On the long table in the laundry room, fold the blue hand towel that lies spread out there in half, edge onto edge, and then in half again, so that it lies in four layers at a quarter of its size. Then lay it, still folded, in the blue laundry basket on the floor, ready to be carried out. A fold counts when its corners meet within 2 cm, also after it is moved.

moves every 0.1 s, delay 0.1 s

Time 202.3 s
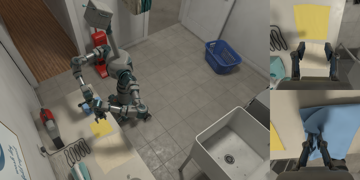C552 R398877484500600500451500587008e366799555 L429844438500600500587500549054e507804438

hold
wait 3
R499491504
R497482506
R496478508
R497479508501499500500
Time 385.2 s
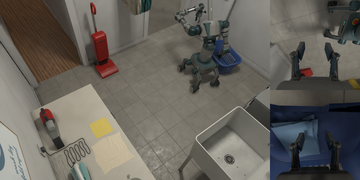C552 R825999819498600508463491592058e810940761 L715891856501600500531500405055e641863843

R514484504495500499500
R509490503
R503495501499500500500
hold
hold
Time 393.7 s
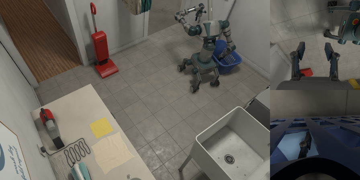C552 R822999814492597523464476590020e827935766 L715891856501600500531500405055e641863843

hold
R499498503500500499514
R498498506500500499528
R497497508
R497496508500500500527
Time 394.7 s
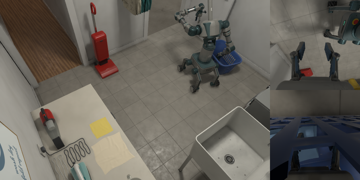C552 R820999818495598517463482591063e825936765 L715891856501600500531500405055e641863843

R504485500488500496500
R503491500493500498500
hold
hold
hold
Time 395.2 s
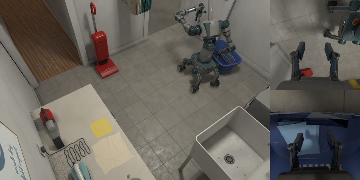C552 R822999819499600503463496593064e826935765 L715891856501600500531500405055e641863843

R501498500500493499500
R502497501500485499500
R503497501500481500500
R503497501499481500500
R503497501499481500500
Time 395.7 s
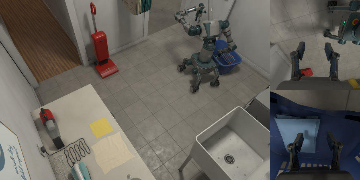C552 R823999819499600503444497583064e830934768 L715891856501600500531500405055e641863843

R503497502500481500500
R503498502500482500500
R503498502500482499500
R503497502499481499500
R503497501499481500500
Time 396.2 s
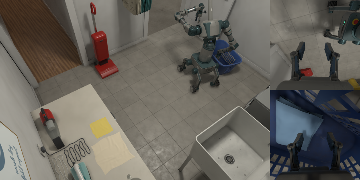C552 R825999820500600502419499559064e837931773 L715891856501600500531500405055e641863843

R503497502500481500500
R503498502500481500500
R502498502500482500500
R502498501499482500500
R503498501499481499500e510495516
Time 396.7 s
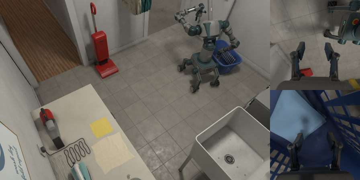C552 R826999821500600501404499527064e843929779 L715891856501600500531500405055e641863843

R503498501500481499500
R502498501500481500500
R502498501500482500500
R502498502500482500500
R501498502500481501500
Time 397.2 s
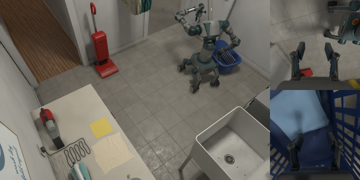C552 R827999822501600500400501492064e847927786 L715891856501600500531500405055e641863843

R502499502500481501500
R502499501500482500500
R501499502500481500500
R500499501500481500500
R501499501500482500500
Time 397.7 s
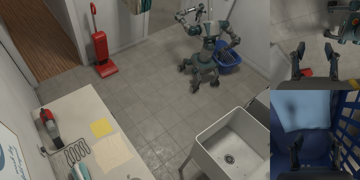C552 R828999823500600500409500458064e850925792 L715891856501600500531500405055e641863843

R501499501500482500500
R501499501500481500500
R501499502500481500500
R501499501499481500500
R502499501500482500500
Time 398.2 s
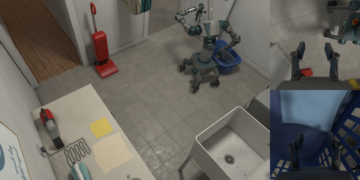C552 R829999824500600500429500429064e851924797 L715891856501600500531500405055e641863843

R501499501500482500500
R500499501500484500500
R501499501500490500500
hold
hold
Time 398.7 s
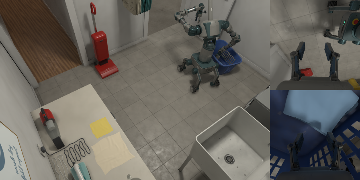C552 R829999824501600500450500414064e852923802 L715891856501600500531500405055e641863843

hold
R504500497500507500500
R509502493500514500500
R512504491500518500500
R513504491500519500497e498503495
R512504490500519500500e497503495
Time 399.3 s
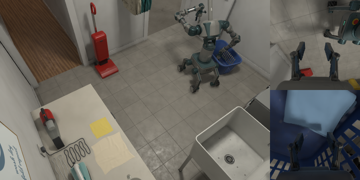C552 R833999822500600500436500423064e851924800 L715891856501600500531500405055e641863843

R512504491501519500500e497504493
R512504491501519500500
R513505490500519500500
R511504492500519500500
R511505491500518499500
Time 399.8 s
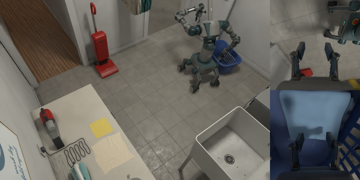C552 R839999817499600500413499450061e850925796 L715891856501600500531500405055e641864843

R511509493500515499500
R509515493500511500500
R506519496500506500500
R504519498
R503511501
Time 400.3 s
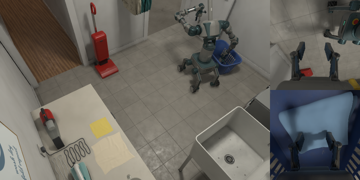C552 R844999814499600499404499473061e843933799 L715891856501600500531500405055e641864843

hold
hold
hold
R500499500
R500501500501499499500
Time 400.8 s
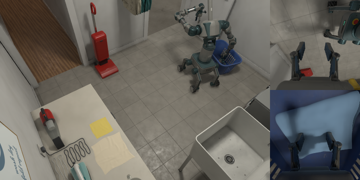C552 R845999814500600499404499473061e842934800 L715891856501600500531500405055e641864843

hold
hold
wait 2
R500498500
R502498501
R504498501
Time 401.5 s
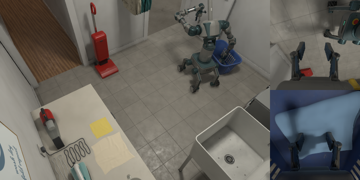C552 R845999814500600500404500472061e841934800 L715891855501600500531500405055e641864843

R506499502
R508499503
R509498503
R509498503501500500497
R508499503501500500496
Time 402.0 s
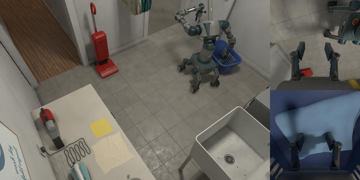C552 R849999815500600500404500472061e841934802 L715891856501600500531500405055e641864843

R507499502500500500508
R505498501
R503499501
hold
hold
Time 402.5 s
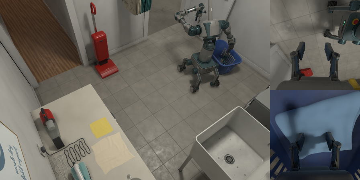C552 R852999816500600500404500472059e839935801 L715891855501600500531500405055e641864843

hold
hold
R500488500e515488504
R499478499500500500504e527477503
R490476496e525477491
R478479494e515485476
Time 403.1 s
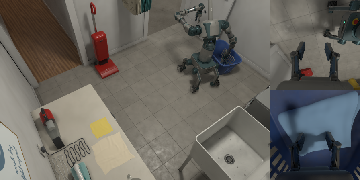C552 R852999816500600500404500472060e845931802 L715891856501600500531500405055e641864843

R471484494500501500505
R468488494
R464492492500500500504
R464493492
R466493492500500500503
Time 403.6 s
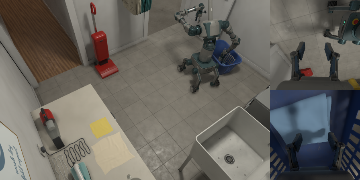C552 R838999813500600500404500473073e848927789 L715891856501600500531500405055e641864843

R471494493
R480496496501500500500
R491497498
hold
hold
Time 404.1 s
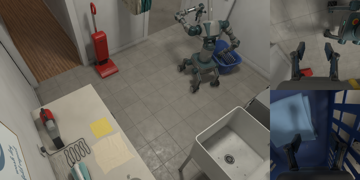C552 R825999810501600500404501473076e844928781 L715891855501600500531500405055e641864843

R500500499499507500500
R500500499499515500500
R499500499500518500500
R499500499500518500500
R500500498499519500500
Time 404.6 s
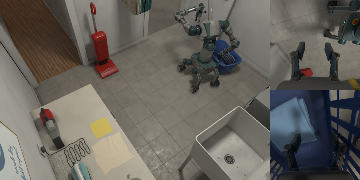C552 R825999810500600499401500490076e842929778 L715891856501600500531500405055e641863843

R500500498499519500503
R500500499499519500503
R500500499500518500500
R499500499500518500500
R500500499499518500500
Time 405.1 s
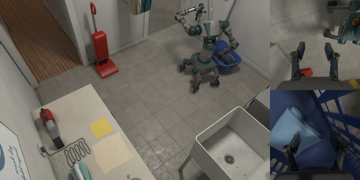C552 R825999809499600498403500524079e838931774 L715891856501600500531500405055e641863843

R500500499499519500500e494504498
R500501499500519500500
R499501499500518500500
R499500499499518500500
R500500499499518500500
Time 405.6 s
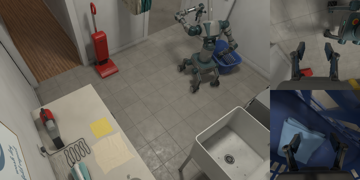C552 R825999809498600497417500556079e834933771 L715891856501600500531500405055e641864843

R500500499499519500503
R500500499499519500500
R499500499500518500500
R499500499500516500500
R500501499499514500500
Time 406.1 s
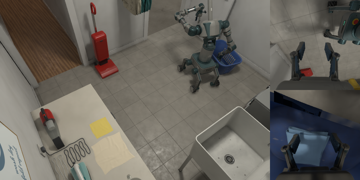C552 R825999808496600496441500581082e829935768 L715891856501600500531500405055e641864843

R500507500500509500500
R500514500
R500514500
R500510500
hold
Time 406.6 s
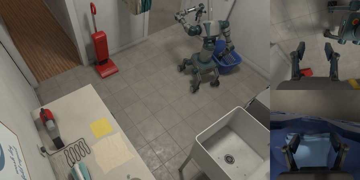C552 R825999808495600497453500588082e825939771 L715891856501600500531500405055e641864843

R500500499
hold
hold
hold
R500502501
R500508501500500499500
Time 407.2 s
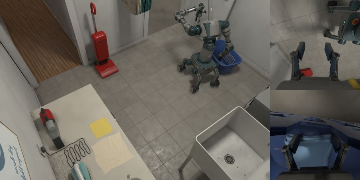C552 R825999808495600497453500588082e824939772 L715891856501600500531500405055e641864843

R499511501
R499511500
R500509500500499500497
R500503500500499500508
R501498500
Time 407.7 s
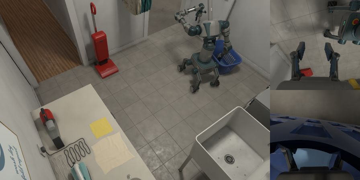C552 R825999808496600497452501588080e821943778 L715891856501600500531500405055e641864843

hold
R500499500
R500500500
R500500500
R500500500
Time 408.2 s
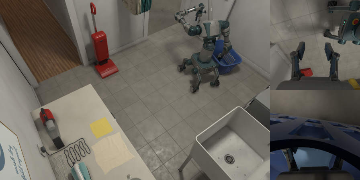C552 R825999808496600496452501588080e821943778 L715891856501600500531500405055e641864843

hold
hold
R499500500
hold
hold
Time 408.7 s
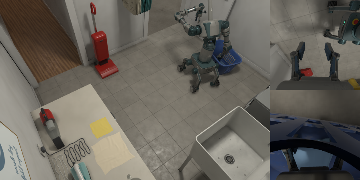C552 R825999808496600496452501588080e821943779 L715891855501600500531500405055e641864843

hold
R500500500500501500500
hold
hold
R499500500500500500504
R499501500
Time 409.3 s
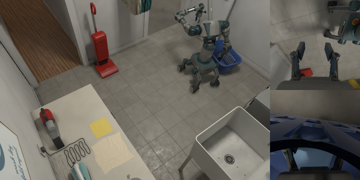C552 R825999808496600496452502588080e821943779 L715891855501600500531500405055e641864843

R499501501500501501506
R499500501
R499500502500501500503
R499500502
R500500502500501500500
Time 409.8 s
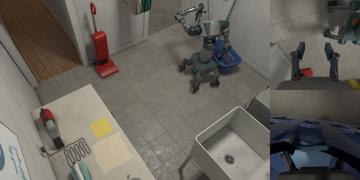C552 R825999809496600495453502588091e820944780 L715891855501600500531500405055e641864843

R500500501
R500500501501501500500
hold
hold
hold
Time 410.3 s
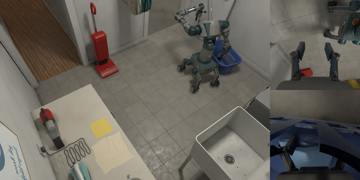C552 R825999809496600495455502589091e820944781 L715891855501600500531500405055e641863843

R498488500
R495476501
R493468506500500500500
R492465514
R491464518499501500500
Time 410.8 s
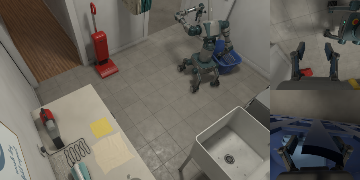C552 R822999811496600495455503589091e823940773 L715891855501600500531500405055e641863843

R490465519
R490468519
R491473517499500500500
R494483510
hold
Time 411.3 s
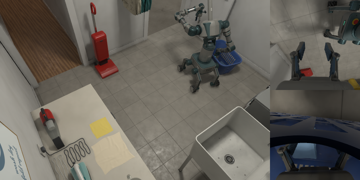C552 R818999820497600494456504590091e827936767 L715891856501600500531500405055e641863843

hold
hold
R504498500501492500500
R508498500501485500500
R509499500501484501500
R507499500501486501500
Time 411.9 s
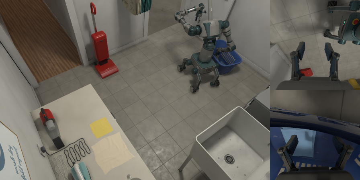C552 R819999821497600494446504584091e829935768 L715891855501600500531500405055e641863843

R506498500501487500500
R506498500501487500500
R506498500501488500500
R506498499501488500500
R506498499501487500500
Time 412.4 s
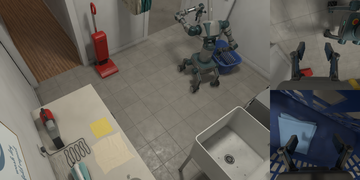C552 R823999821498600495427502568091e835932771 L715891856501600500531500405055e641863843

R507499500501487500500
R506499500501488501500
R506498500501488500500
R506498499500487500500
R506498500500487500500
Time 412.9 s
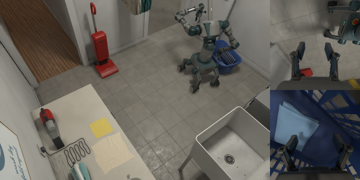C552 R826999821499600496413501550091e840929774 L715891856501600500531500405055e641864843

R506498500501488500500
R506498500501488500500
R506499499501487501500
R507499500501487501500
R506498500501488500500
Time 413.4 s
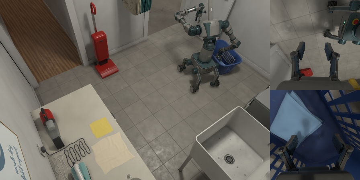C552 R829999821500600497404500528091e844927778 L715891856501600500531500405055e641864843

R506497501501488500500
R505498500501487500500
R506499500501487500500
R506499500501488500500
R507498500501488500500
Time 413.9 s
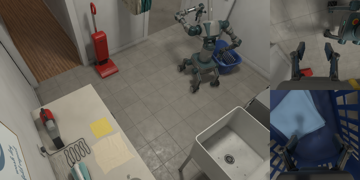C552 R832999821500600499400500504091e848924781 L715891856501600500531500405055e641864843

R506498499500488500500
R506498499500488500500
R506498500501487501500
R507498501501486501500
R504498500501491500500
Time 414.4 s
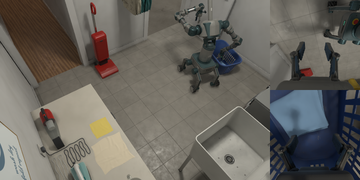C552 R836999821500600500402500481091e852922785 L715891856501600500531500405055e641864843

hold
hold
R500498500500500500500
hold
R500496500
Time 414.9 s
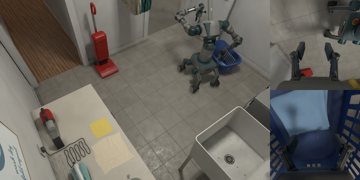C552 R837999821500600500404500473091e853921787 L715891856501600500531500405055e641864843

R499481500
R500464501e520473501
R500452501e525463501
R500447500
R500445500
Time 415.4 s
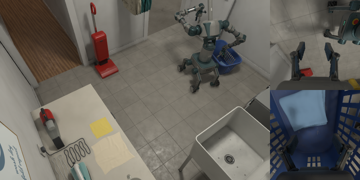C552 R837999821500600500404500473091e860911786 L715891856501600500531500405055e641864843

R499444501
R497444501
R495445501
R493445501e509460498 Le500502500
R491445502e501470480
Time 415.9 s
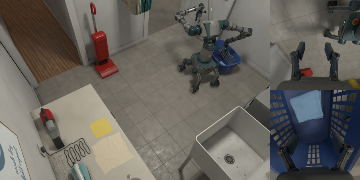C552 R836999822500600500404500473091e870886787 L715891856501600500531500405055e641864843

R491445502e493481462
R492447502e488489455
R494454501e486495459
R495463501500499500500e487501470
R497479500e493502484
